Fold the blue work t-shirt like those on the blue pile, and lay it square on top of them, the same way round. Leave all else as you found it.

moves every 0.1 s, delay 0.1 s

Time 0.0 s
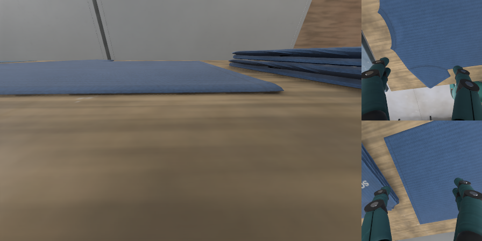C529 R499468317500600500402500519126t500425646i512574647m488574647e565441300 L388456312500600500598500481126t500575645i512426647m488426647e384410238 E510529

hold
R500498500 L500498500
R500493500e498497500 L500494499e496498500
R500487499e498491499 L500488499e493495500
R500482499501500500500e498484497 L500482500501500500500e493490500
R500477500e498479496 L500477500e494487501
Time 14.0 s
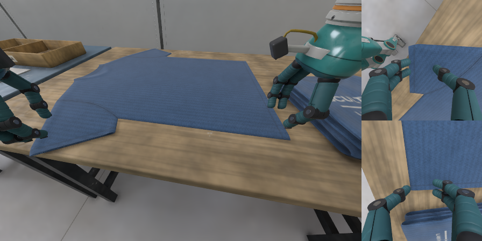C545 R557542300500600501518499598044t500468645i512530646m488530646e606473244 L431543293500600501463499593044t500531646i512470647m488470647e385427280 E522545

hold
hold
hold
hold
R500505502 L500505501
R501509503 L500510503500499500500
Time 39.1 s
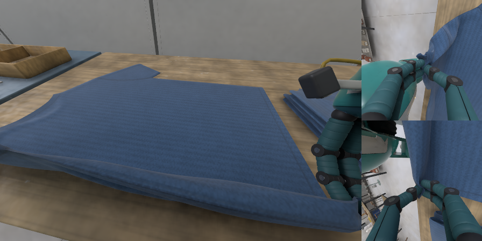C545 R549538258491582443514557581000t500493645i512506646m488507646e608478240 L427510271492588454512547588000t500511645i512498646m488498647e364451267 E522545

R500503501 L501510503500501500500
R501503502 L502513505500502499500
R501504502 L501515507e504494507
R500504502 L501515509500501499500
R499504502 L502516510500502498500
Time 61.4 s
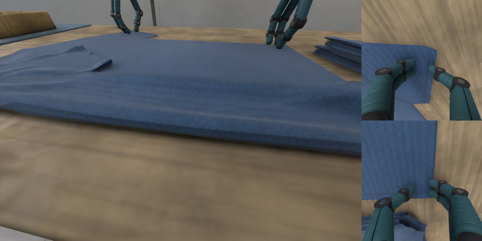C545 R568520347500600500517500599023t500479645i512520647m488519647e592470277 L454520398500600500567500574024t500521645i512480647m488480646e426467330 E522545

R500504497t500504500i500495500m500495500 L497505497i500505500m500505500
R500504497t500504501i500495500m500495500 L498505497498500501500t500496500i500505500
R500504497t500504501i500495500m500495500 L498505498i500505500m500504500
R500504498t500504500i500495500m500495500 L499505498t500497501i500505500m500504500
R500504498t500505500i500495500m500495500 L498505497t500497501i500505500m500504500
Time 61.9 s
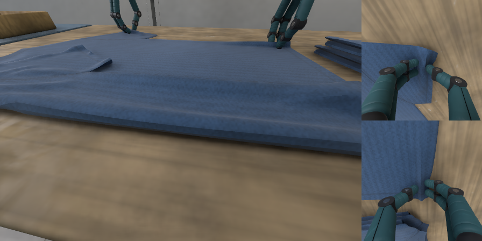C545 R568519345500600500517500599009t500486645i512512647m488512647e593470276 L453520397499600499567502575012t500516645i512487646m488487646e425467329 E522545

R500504498t500505500i500495500m500495500 L498505497t500497501i500505500m500504500
R501504498i500495500m500495500 Lt500496500i500505500m500504500
R501504499t500504500i500495500m500495500 Lt500496500i500505500m500505500
Rt500505500i500494500m500494500 Lt500495500i500505500m500505500
Rt500503500i500494499m500494499 Li500506500m500505500
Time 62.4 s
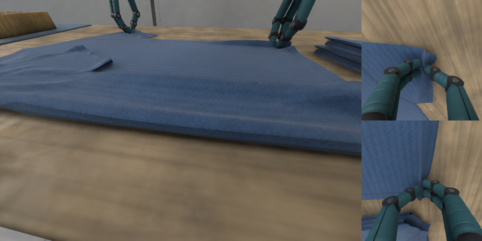C545 R568519344500600500517500599000t500491646i512507647m488507647e594471275 L453519396499600499567502575003t500512645i512493647m488491647e423468329 E522545

Rt500501499i500495499m500496499 Lt500496500i500506500m500505500
Rt500508497i500493497m500493497 Lt500501500m500506500
Rt500516493i500487494m500487494 Lt500499499i500503498m500502499
Rt500523488i500482491m500482491 Lt500492497i500507497m500506497
Rt500524487i500481490m500481490 Lt500484493i500512494m500511494
L500506501499500501500t500477488i500518490m500517491
Lt500477488i500519490m500517491
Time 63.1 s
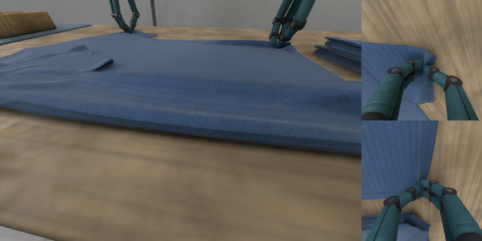C545 R567519344500600500517500599000t500492646i512505647m488504647e594471275 L453519396499600499567502575000t500510645i512497647m488496647e424467329 E522545

L499505500
hold
R501503500 L499502499
R501501500 L499498498500499500500
R501499499 L500492496500498499500
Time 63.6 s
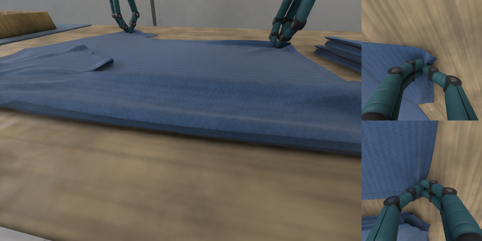C545 R568519344500600500517500599000t500492646i512505647m488504647e594471275 L453519395498600498567503575000t500509645i512497647m488496646e423467329 E522545

R500495498 L500484493501497498500
R499492496501500500500 L499479488502496499500
R499490494502500500500 L497478484501494500500
R499491492502500500500 L497477482501493499500
R499491492503500499500 L497477479501493499500
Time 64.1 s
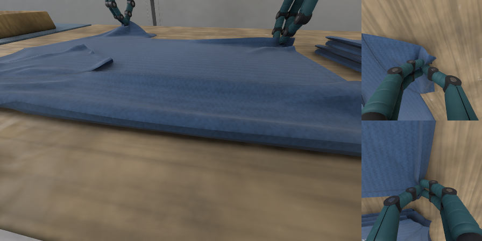C545 R567516342500600502517498598000t500492646i512505647m488504647e597470273 L452510390500600501560500580000t500509645i512497647m488496646e414464325 E522545

R498491491504500499500 L496479476501492500500
R498491490504500500500 L495480475500492500500
R498493490504500500500 L495481475500492499500e478486488
R498494490504500499500e511497492 L495481476501492499500e478483487
R498494490504500499500 L495481475501492499500
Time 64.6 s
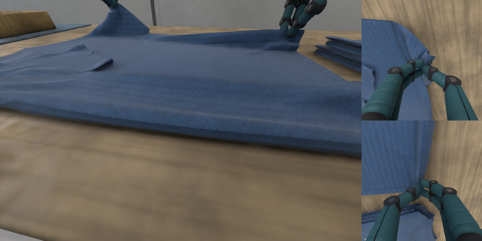C545 R566511337502600509517491598000t500492646i512505647m488504647e603470269 L450498377500600503548497588000t500509645i512497647m488496646e401457319 E522545

R498493491504500500500 L495481475501492499500
R498496490503500500500 L495482475501492499500
R499495491504500499500 L496482475501491499500
R498495491504500499500 L496483474501491499500
R498495491504500499500 L496482474502492499500
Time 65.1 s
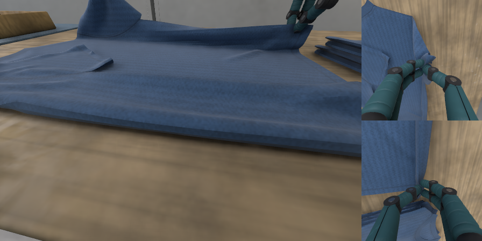C545 R565508332503598517517483597000t500492646i512505647m488504647e608470265 L447489364501600507534493594000t500509645i512497647m488496646e392450311 E522545

R498496491504500500500 L496484476501492499500
R499497493503500500500 L497487480501493499500
R500498495502500500500 L498490485501495499500
R499499496502500500500 L498493489500496500500
R499500498 L499496494
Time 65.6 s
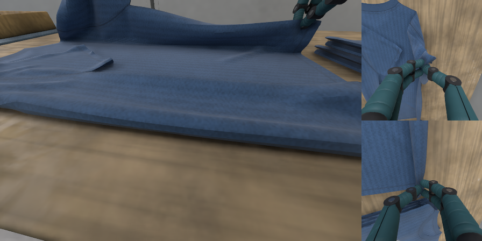C545 R564506328504597523517477596000t500493646i512505647m488504647e611470262 L445481353502599510522490597000t500509645i512497647m488496646e386444305 E522545

L500498498
hold
hold
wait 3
R500499500
L500499500
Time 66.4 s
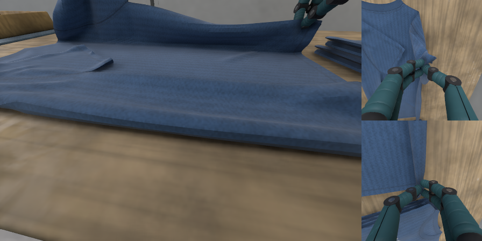C545 R564506328504597524517476596000t500493646i512505647m488504647e611470262 L445481352501600510521490597000t500509645i512497647m488496646e386444305 E522545

hold
hold
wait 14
L500501500
R500501500
Re500497499 L500501500e499496498
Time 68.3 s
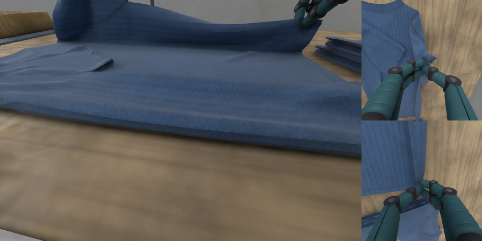C545 R564506328504597524517476596000t500493646i512505647m488504647e611470262 L445481352501600509521490597000t500509645i512497647m488496646e386444305 E522545

R500502500e499493497 L500501500e498492497
Re498491495 Le498490497
R500502500e497490494 L500502500e498489497
Re496489493 Le499488497
R500502500e495486492 L500502501e499486497
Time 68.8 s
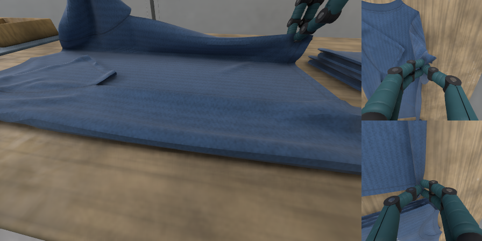C545 R564514327504597524517476596000t500493646i512505647m488504647e609473258 L445489351501600510521490597000t500509645i512497647m488496646e385446302 E522545

Re494484491 Le499486497
R500502499e493483491 Le500487496
Re491484490 Le500488496
Re490484490 Le501490496
R500500500e489484491 L500500499e502491495
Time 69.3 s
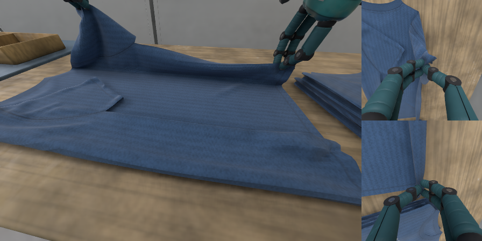C545 R563529326504597524517476596000t500493646i512505647m488504647e605479252 L444503350501600510521490597000t500509645i512497647m488496646e384454299 E522545

Re489486491 L500501499e502493495
R500499500e489487492 L500499500e502494495
R500499500e491490494 L500499500e502496496
R500499500e494494496 L500499500e501497497
Re497497498
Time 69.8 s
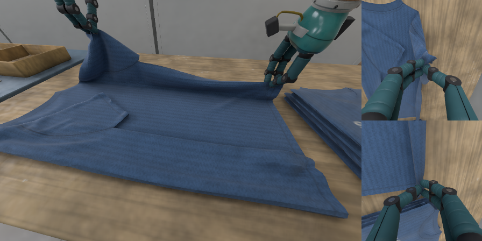C545 R563539325504597523517476596000t500493646i512505647m488504647e599483248 L444513349501600509521491597000t500509645i512497647m488496646e385461297 E522545

R500499500
L500499500
hold
L500498500501500499500
hold
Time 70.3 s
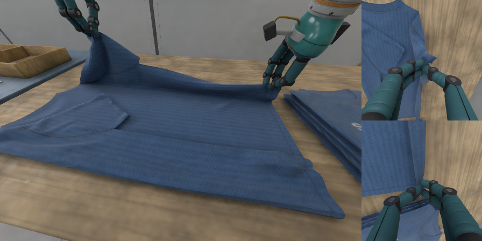C545 R563539325504597523517476596000t500493646i512505647m488504647e599483248 L444514349502600510521490597000t500509645i512497647m488496646e385462296 E522545

hold
L500499499
R500499499501500499500 L499500497500499500500
L498502493501498500500
R500500498502500500500 L498504489502497499500
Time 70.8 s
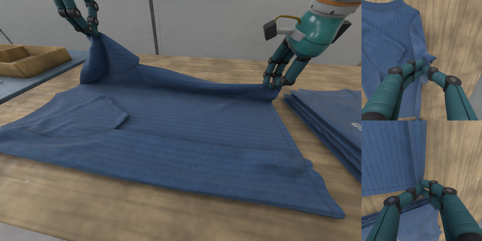C545 R563539325505597524517475595000t500493646i512505647m488504647e599483247 L444514348502599510519490598000t500509645i512497647m488496646e384461295 E522545

R500501496503500500500 L498506486502496499500
R500501495503500499500 L497509483502494499500
R499502494504500499500 L497512480502494498500
R499502494504500499500 L496514478502494498500
R500502494504500499500 L496515478501494499500
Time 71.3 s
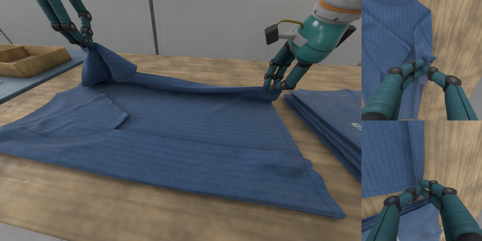C545 R563540323506595530516469594000t500493646i512505647m488504647e602484244 L442520338503599515509485598000t500509645i512497647m488496646e378459289 E522545

R500503495504500500500 L496516479501494499500
R500504494505500500500 L497517480500494498500
R499504494505500499500 L496517481500494498500
R499504494504500499500 L497518480501494499500
R500504494504500499500 L497518480501494499500
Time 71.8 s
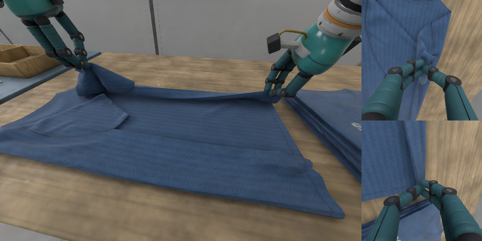C545 R562542320507592538516461591000t500493646i512505647m488504647e606487240 L440529327504599516498484599000t500509645i512498647m488496646e373457283 E522545

R500503494504500499500 L497517480501494499500
R499503493504500499500 L496516480500494499500
R498504493504500499500 L496516480500494499500
R499504493505500499500 L496516480500493498500
R499505493505500500500 L496516479500493498500
